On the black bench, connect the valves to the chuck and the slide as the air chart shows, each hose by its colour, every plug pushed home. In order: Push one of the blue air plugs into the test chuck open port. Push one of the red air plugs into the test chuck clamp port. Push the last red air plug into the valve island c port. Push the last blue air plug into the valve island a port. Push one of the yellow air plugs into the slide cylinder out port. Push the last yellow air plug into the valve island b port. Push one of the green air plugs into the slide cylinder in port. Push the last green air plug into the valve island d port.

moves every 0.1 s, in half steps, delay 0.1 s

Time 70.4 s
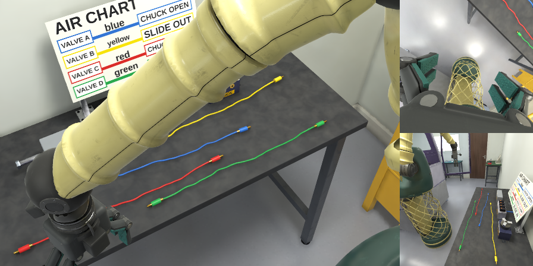C549 R453684339500600500563500577112e543547342

hold
B505500497
B518500488
B531499480
B535499477
B530499481
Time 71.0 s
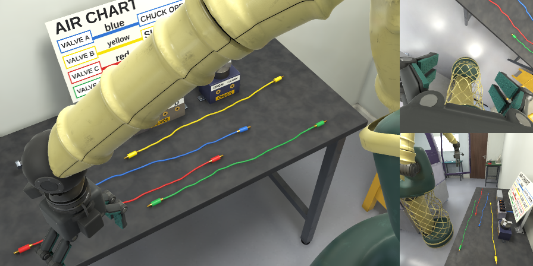C549 R447684353500600500567500574112e538547350

B517500489
hold
hold
hold
hold
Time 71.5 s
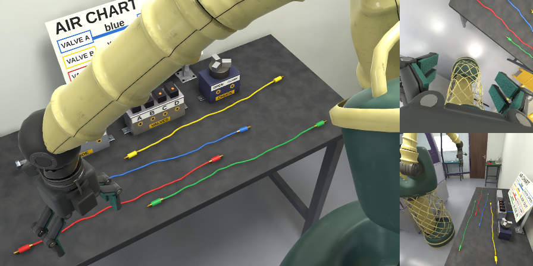C549 R446683357500600500569500573112e536547354

hold
hold
hold
hold
hold
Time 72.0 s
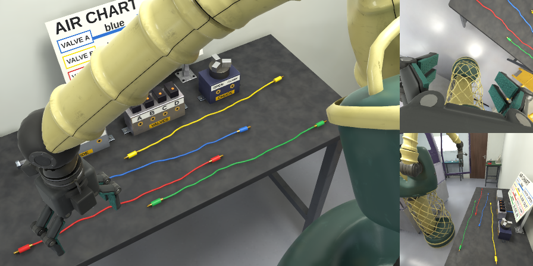C549 R446684357500600500569500573112e536547354

R507508518e504500528
R521514537500502500460e509502560
R537526561500510500460e516504585
R546534580500518500460e517504572
R550540586500526500460
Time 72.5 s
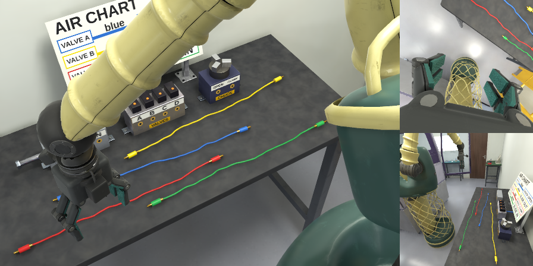C549 R451688368500600500572500569081e538547365

R547540583500534500465
R548542581502538501500
R552542583503538499500
R553542585501538498500
R552540587500538500500
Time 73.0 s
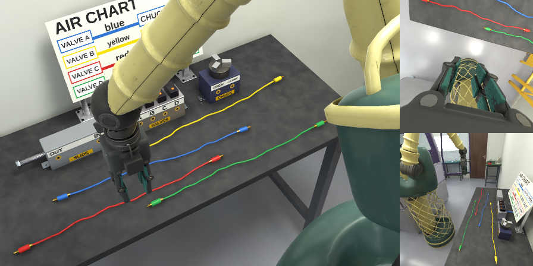C549 R466701393500600499592500539035e539549376

R550538588502538501500e497510533
R548536586503538499500e494512534
R548538587503538499500e490516533
R546538587502538501500
R547540583503538499500
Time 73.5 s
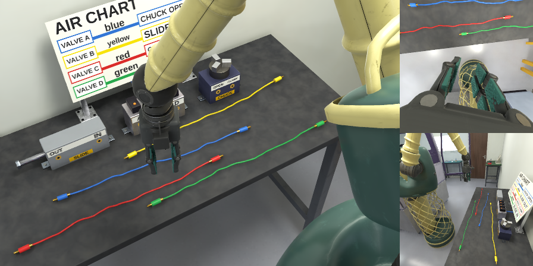C549 R480712418500600499600500504035e538553388

R549542579503538499500
R547542579500538500500
R549540584502538501500
R550540586503538499500
R548540586501538498500
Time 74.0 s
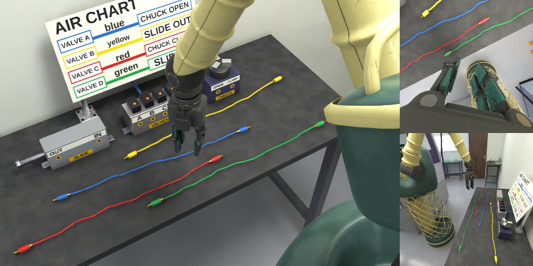C549 R493723441500600499595500468035e536560401

R547542585503538499500
R547546585503538499500e498538562
R548542587502538501500e506538563
R552538587502538501500e508536558
R555540586503538499500e508540558
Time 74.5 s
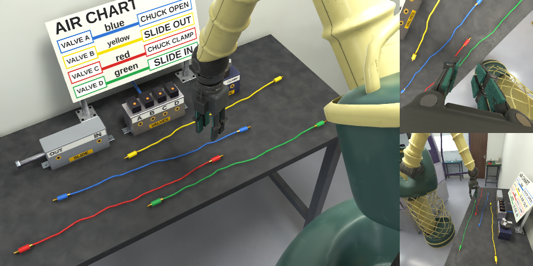C549 R505734462499600499579500439035e536568415

R553542585501538498500e509544560
R550544588500538500500e508548558
R546544591502536501500e506550557
R544548586503532499500e508554558
R540554575503526499500e508558558
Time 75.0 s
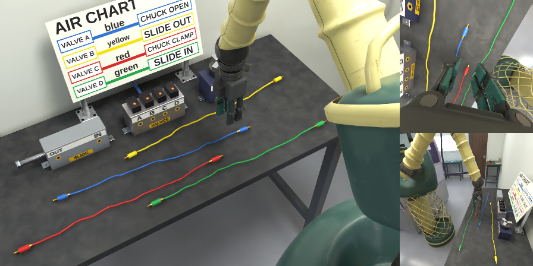C549 R520747489500600499551499414035e540584436

R530564556502516501500
R522568540
R511558520502502501500
R505540504
R499520497
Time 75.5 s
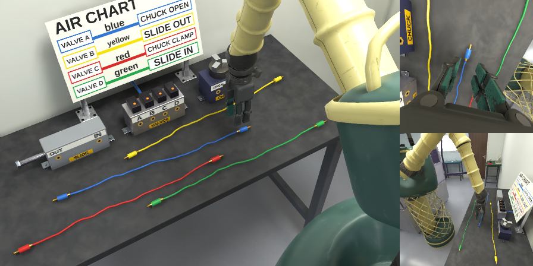C549 R526763499500600499544500410035e541598447

R499506497
hold
hold
R501518503500500500491
R503538503
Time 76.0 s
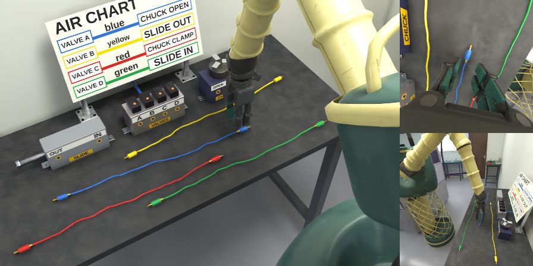C549 R526766499499600500544500410032e541600448

R505556504
R504560506
R503552503
R502534501
R501516498
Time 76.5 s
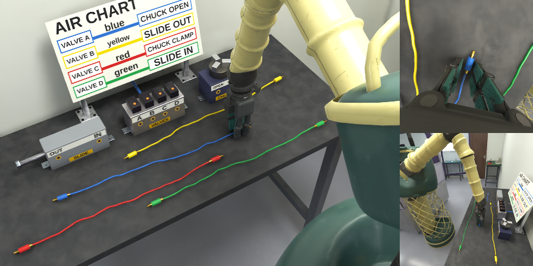C549 R527780500500600500544500410026e540611454

hold
R498502499500502500500
R500502500500502500474
hold
hold
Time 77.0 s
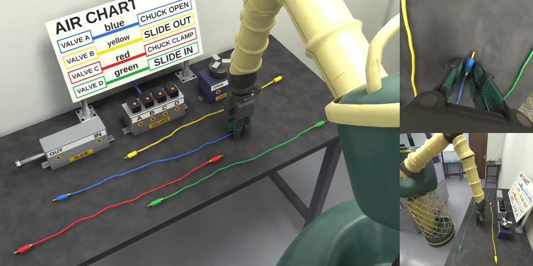C549 R527780500500600500543500410013e539612454

hold
hold
hold
R499484497500498500500
R499468497500494500500
R500464500500482500500
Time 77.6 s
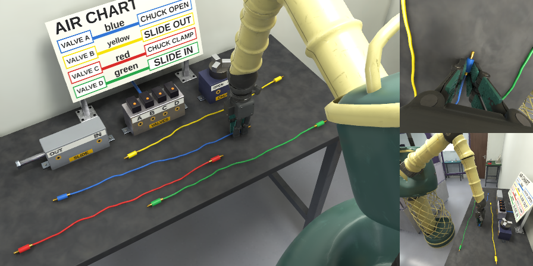C549 R527778500500600500544500410012e540609453

R500468500500470500500
R497474501500464500500
R498480504500462500500
R497480507500462500500
R496478509500464500500
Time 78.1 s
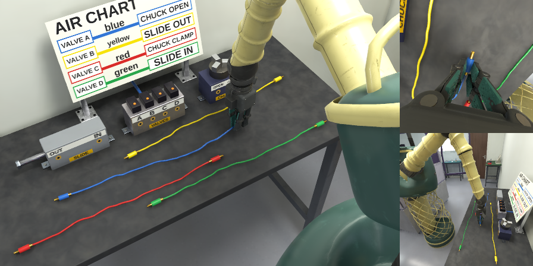C549 R527771501499600500569501427012e545603453

R496480509501464498500
R496484509500462500500e526494506
R495486513500462500500e531496509
R497486516500464500500
R497488518500464500500
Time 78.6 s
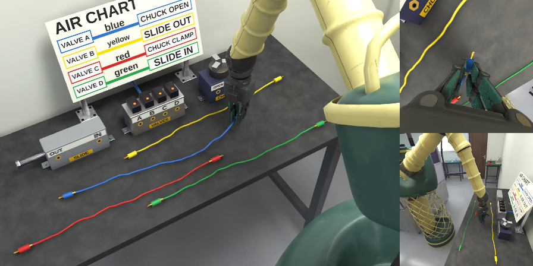C549 R525766504500600500590500456012e552602454

R495490517500464500500
R495494517500464500500
R494496519500462500500
R494500519500462500500
R494502519500464500500
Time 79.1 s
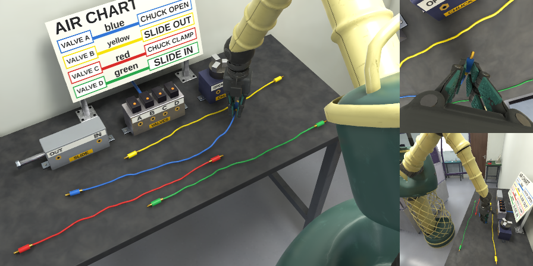C549 R524764509500600500600500490012e558604457

R493502521502464501500
R492500518502464501500
R492500518500464500500
R492500518500462500500
R494502519500462500500
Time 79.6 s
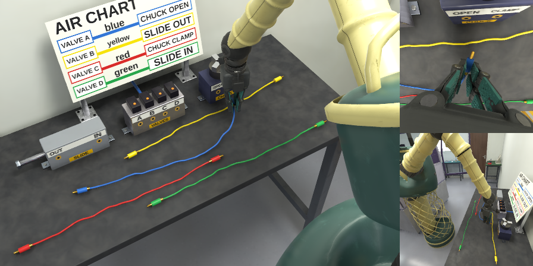C549 R522765515500600500597500525012e564608461

R491506520500464500500
R490516524502472501500
R486526529502480501500e507542520
R487526525
R489520517500498500500
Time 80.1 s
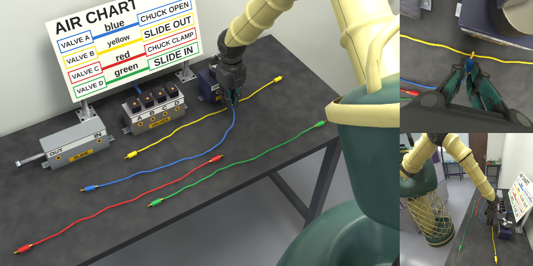C549 R520769521500600500587500549012e566615465

R492508509
R496500505
R497498501
hold
hold
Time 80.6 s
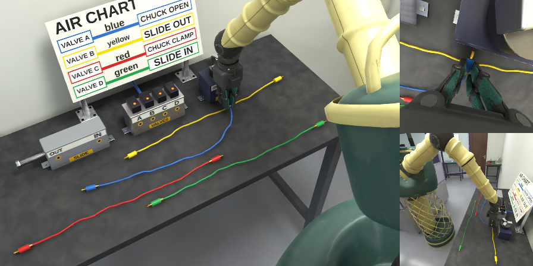C549 R518772524500600500587500550012e565619466

hold
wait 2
R499498497
R499496497
hold
hold
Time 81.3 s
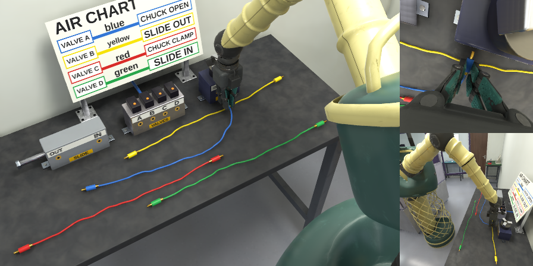C549 R518771524500600500587500550012e565619466

hold
R496496505
R493494510
R492494514
R494496515
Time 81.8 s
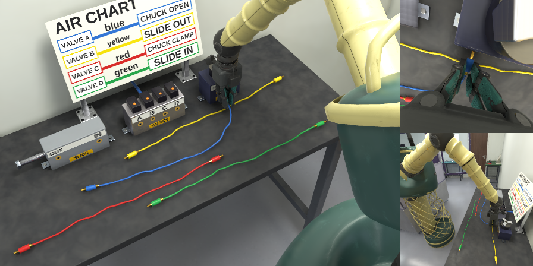C549 R517771525500600500587500550012e565620466

R496498509
hold
hold
hold
R495498507
R492496514
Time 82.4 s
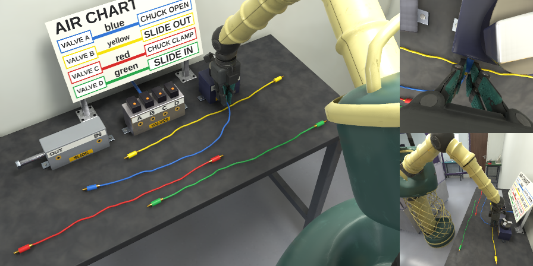C549 R516771527500600500587500550012e565621467

R490496518
R489498515
hold
hold
R498498499
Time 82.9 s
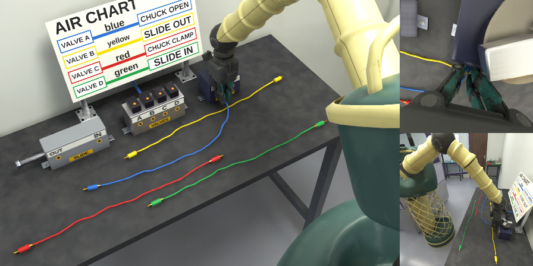C549 R515770529500600499587500550012e564623467

R502498494
hold
R500496494
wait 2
R500496494500498500514
hold
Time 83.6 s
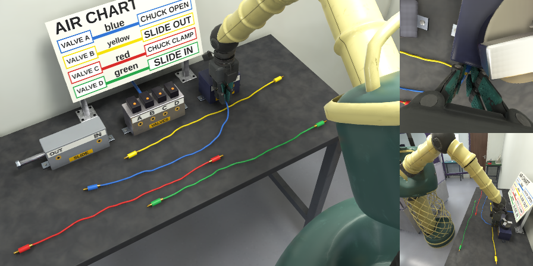C549 R515771529500600500587500550012e564622467

hold
hold
hold
hold
hold
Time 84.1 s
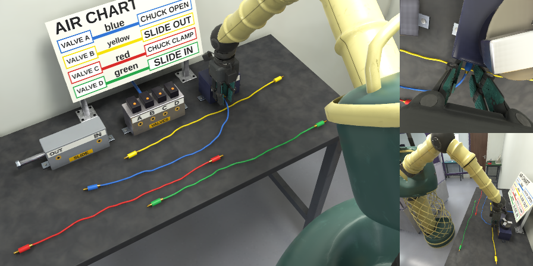C549 R515770529500600500586500550026e564621467

hold
R505484489
R507468479500502500500
R505458463500510500500
R500460448500518500510
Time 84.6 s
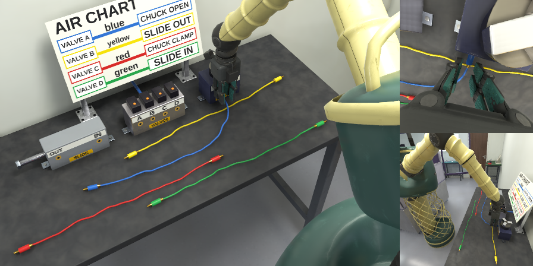C549 R517766526500600500587500549026e565617465

R495472446500526500500
R493486456498532499500
R493494460499536497500e471476481
R492494462498536499500e469478480
R490496461500536500500e466478479
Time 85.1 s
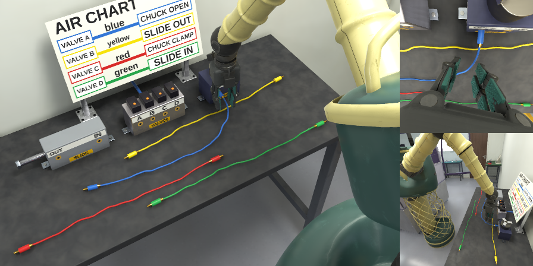C549 R515761512500600500598500519036e558604458

R489496460500536500500
R489498459498536499500
R489500459500536500500
R489500459500536500500
R487498458500536500500
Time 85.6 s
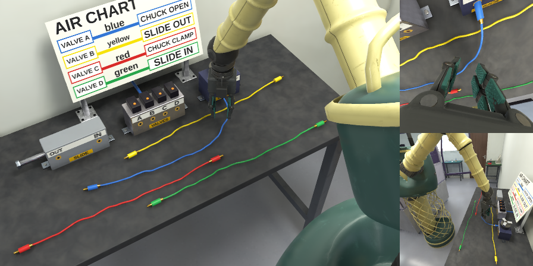C549 R512761501500600500599500485036e548599451

R487496458500536500500
R489498459500536500500
R489500459498536499500
R489500460498536499500
R489500460500536500500
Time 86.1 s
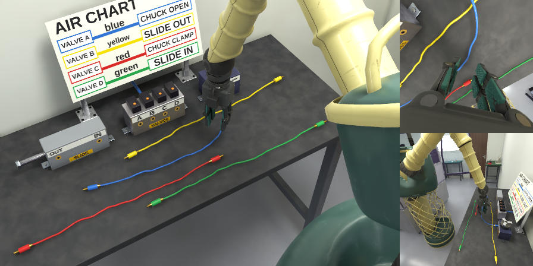C549 R509760490500600500588500452036e538595444

R489500460500534500500
R489500459500534500500
R489502460500536500500
R488504462500536500500
R488506462498536499500
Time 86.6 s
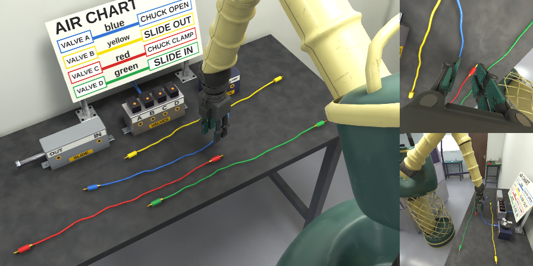C549 R507761480500600501569501428036e530593438

R487512458498534499500
R489520459500530500500
R493526471500520500500
R496526483500510500500
R498518495
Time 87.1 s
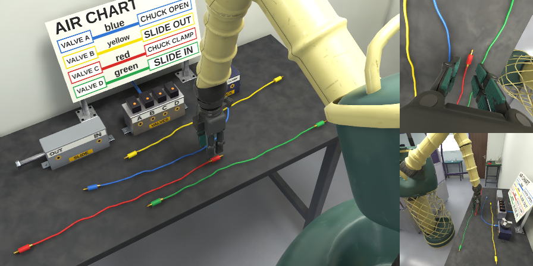C549 R504767471500600500547500412036e521596433

R501508498
R501502498
hold
hold
hold
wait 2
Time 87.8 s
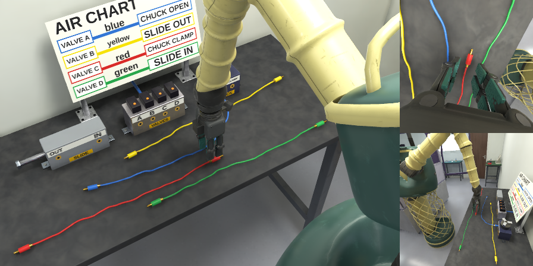C549 R504768470500600500547500412036e521597434

R500500500
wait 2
R500500500
hold
R500502500500500500490
R500514500500498500500
R503530499500496500500
R503542497500496500500
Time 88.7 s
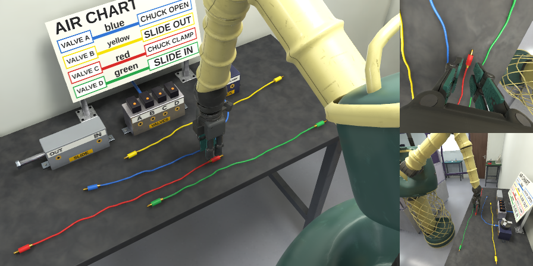C549 R504769471500600500548500412026e521598435

R502546494500496500500
R502538494
R501528498
R498514499
hold
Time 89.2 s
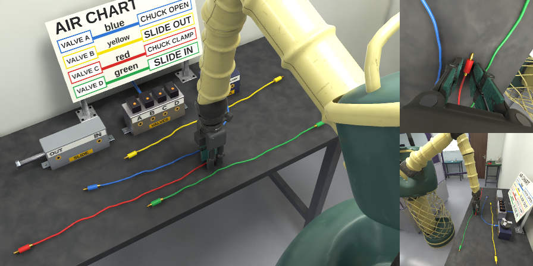C549 R505780470500600500550500413026e519607439

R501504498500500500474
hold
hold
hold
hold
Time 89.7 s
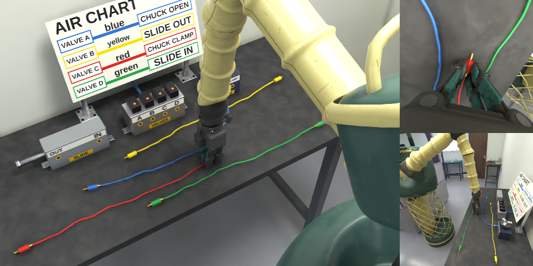C549 R505780470500600500550500413012e519607440

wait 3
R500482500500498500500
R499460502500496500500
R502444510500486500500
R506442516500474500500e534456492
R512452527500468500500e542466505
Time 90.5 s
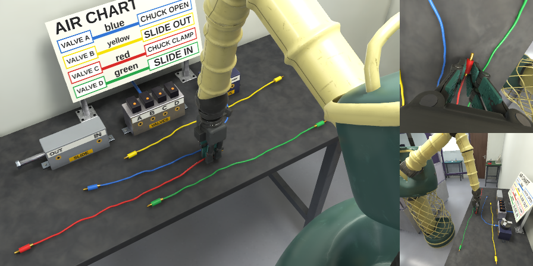C549 R505773471500600500554500416013e521601437

R519466536500466500500e541478511
R521478542500464500500e543490521
R523486544500464500500e546498526
R524492547501464498500e542506529
R525498548501464498500e541510531
